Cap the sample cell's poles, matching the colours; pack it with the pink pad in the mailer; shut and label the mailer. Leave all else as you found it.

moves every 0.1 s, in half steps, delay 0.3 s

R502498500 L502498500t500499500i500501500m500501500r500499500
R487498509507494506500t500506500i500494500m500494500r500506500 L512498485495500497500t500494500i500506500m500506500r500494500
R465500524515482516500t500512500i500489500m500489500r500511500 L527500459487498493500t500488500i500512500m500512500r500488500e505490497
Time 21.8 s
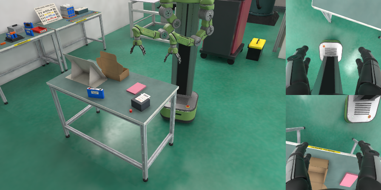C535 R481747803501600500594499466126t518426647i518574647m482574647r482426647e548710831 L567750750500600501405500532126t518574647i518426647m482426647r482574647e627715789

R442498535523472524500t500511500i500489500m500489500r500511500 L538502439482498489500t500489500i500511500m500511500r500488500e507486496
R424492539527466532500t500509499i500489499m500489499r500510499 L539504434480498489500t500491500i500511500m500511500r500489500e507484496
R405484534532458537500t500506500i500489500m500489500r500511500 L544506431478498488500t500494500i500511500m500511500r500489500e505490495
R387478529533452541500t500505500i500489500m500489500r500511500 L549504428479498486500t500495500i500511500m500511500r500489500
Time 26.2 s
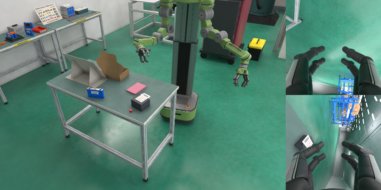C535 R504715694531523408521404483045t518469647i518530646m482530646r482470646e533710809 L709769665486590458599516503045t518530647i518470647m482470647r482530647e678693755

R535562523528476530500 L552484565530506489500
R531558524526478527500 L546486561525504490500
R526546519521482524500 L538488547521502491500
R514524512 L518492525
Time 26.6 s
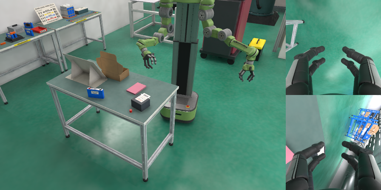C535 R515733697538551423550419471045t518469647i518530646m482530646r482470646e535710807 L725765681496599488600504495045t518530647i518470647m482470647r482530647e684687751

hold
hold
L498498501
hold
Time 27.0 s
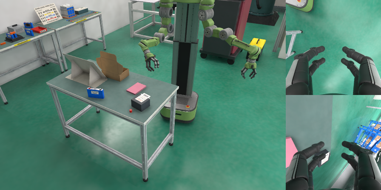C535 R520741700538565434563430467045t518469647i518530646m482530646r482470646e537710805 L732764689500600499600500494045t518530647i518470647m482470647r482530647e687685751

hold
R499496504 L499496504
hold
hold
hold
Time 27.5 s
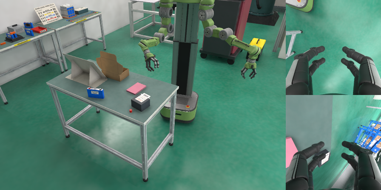C535 R520741700538565434563430467045t518469647i518530646m482530646r482470646e537709805 L731764689500600499600500494045t518530647i518470647m482470647r482530647e687685751

R495512519509498506500
R493524537519498513500
R491536553534498521500
R490544564547498528500
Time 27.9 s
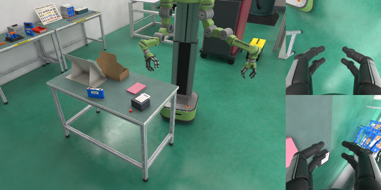C535 R519741701538565434563430467045t518469647i518530646m482530646r482470646e537709805 L731763689500600499600500494045t518530647i518470647m482470647r482530647e687685751

R490548565556496533500
R490548565560496534500
R490548565558496533500
R491548562552496532500
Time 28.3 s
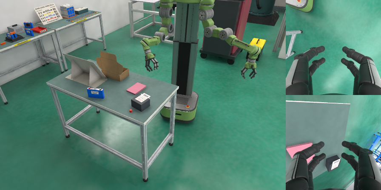C535 R517749713526585455574453452045t518469647i518530646m482530646r482470646e539708806 L731763689500600499600500494045t518530647i518470647m482470647r482530647e687685751

R493540554540498522500
R496528542525498515500
R496512524513500507500
hold
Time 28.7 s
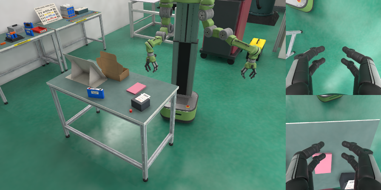C535 R515759726505599491582491444045t518469647i518530646m482530646r482470646e541705802 L731764689500600499600500494045t518530647i518470647m482470647r482530647e687685751

hold
R500500502
hold
hold
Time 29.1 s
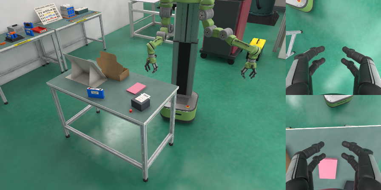C535 R514762730501600500582499443045t518469647i518530646m482530646r482470646e542705801 L731763689500600499600500494045t518530647i518470647m482470647r482530647e687685751

B501500498
B506499491
B512497482
B519496472
B525495462
B531493453
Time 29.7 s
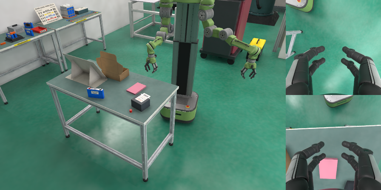C535 R513762730500600499582499442045t518469647i518530646m482530646r482470646e541705801 L730763688500600499600500493045t518530647i518470647m482470647r482530647e686685749

B537491445
B541490438
B545489431
R499500504 B548487426
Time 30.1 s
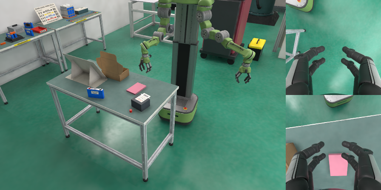C535 R497762732500600500575499434045t518469647i518530646m482530646r482470646e532705799 L708763667500600499599500483045t518530647i518470647m482470647r482530647e670685733

B551486422
B553486419
B554486417
B554486417
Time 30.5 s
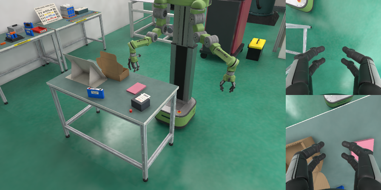C535 R468762740500600499561499421045t518469647i518530646m482530646r482470646e515705799 L662764635500600499593500464045t518530647i518470647m482470647r482530647e638685707

B554486418
B553486419
B551486422
B548487426
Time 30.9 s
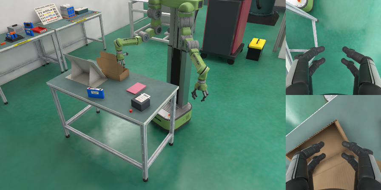C535 R434762758500600499540499408045t518469647i518530646m482530646r482470646e495705804 L597764609500600499582500443045t518530647i518470647m482470647r482530647e592685685

B545489432
B540490438
B536491445
B531493453
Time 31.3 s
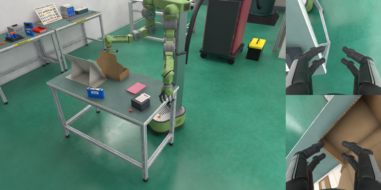C535 R407762782500600499518499402045t518469647i518530646m482530646r482470646e478705813 L532764600500600499566500425045t518530647i518470647m482470647r482530647e544685675

B525495462
B518496472
B512497482
B506499491
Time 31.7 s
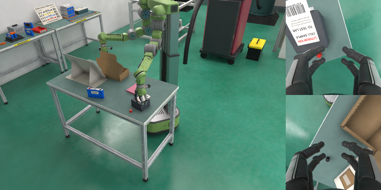C535 R392762803500600499501499400045t518469647i518530646m482530646r482470646e467705821 L485763603500600499553500415045t518530647i518470647m482470647r482530647e510685675

hold
hold
hold
hold
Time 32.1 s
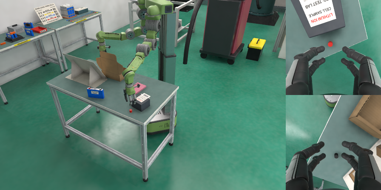C535 R387762811500600499495499400045t518469647i518530646m482530646r482470646e463705825 L468763606500600499548500412045t518530647i518470647m482470647r482530647e497685676

hold
hold
hold
hold
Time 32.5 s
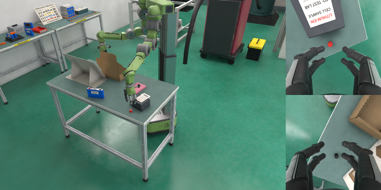C535 R388762811500600499495499400045t518469647i518530646m482530646r482470646e463705825 L469763605499600499548500412045t518530647i518470647m482470647r482530647e497685676

R479506501e498498500 L497508505e496512499
R451516500 L488518507
R419524500501502496500 L477532509500502500500
R401528500499504498500 L473536510500504500500
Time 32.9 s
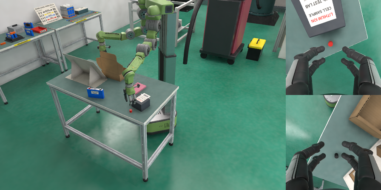C535 R388762811500600499495499400045t518469647i518530646m482530646r482470646e463705825 L468763605499600499548500412045t518530647i518470647m482470647r482530647e497685676

R401538500 L478544513500504500500
R416546499501502504500 L491542512
R442544500500502506500 L501534511
R467536502 L505524505
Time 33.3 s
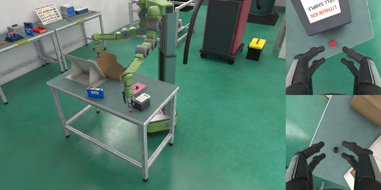C535 R373767810502600499494499400045t518469647i518530646m482530646r482470646e446701823 L464770607500600500547500412045t518530647i518470647m482470647r482530647e495688675

R487520503
L501502502
L501498504498502500500
hold
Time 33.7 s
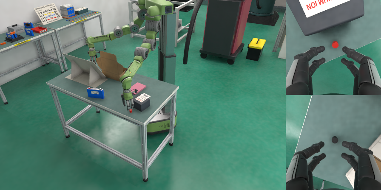C535 R359776810501600499493499400045t518469647i518530646m482530646r482470646e432697821 L463778608500600500546500411045t518530647i518470647m482470647r482530647e494692675

hold
hold
hold
R505512497e496496499 L500512498e494508490
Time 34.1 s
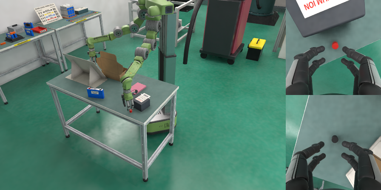C535 R359777810500600499493499400045t518469647i518530646m482530646r482470646e432697821 L463778608500600499545499411045t518530647i518470647m482470647r482530647e494692676

R505526495 L500526494
R505532495 L500532494
R503528497 L499530496
R504528499 L498532500
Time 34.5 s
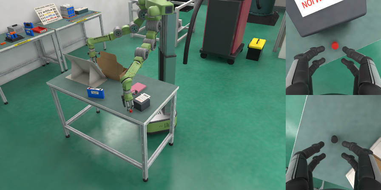C535 R359779809500600499493499400045t518469647i518530646m482530646r482470646e432697821 L463781608500600499545500411045t518530647i518470647m482470647r482530647e494693675

R503524503 L500526502
L501512502
R505504503 L501502504
Le501524504
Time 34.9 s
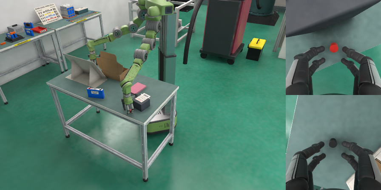C535 R359786808500600499493499400045t518469647i518530646m482530646r482470646e430697820 L462788606500600500545500411045t518530647i518470647m482470647r482530647e492695672

Le501524504
Le501520502
hold
Le500512500
